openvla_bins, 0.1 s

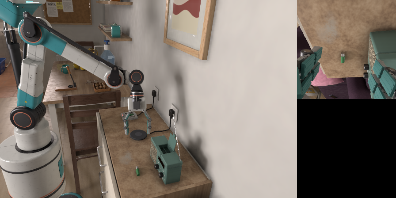R -51 152 985, 2 100 0, 100 -2 -1, 90. Camera 692, 4 -91 -42

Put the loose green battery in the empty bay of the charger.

126 134 120 142 134 132 191
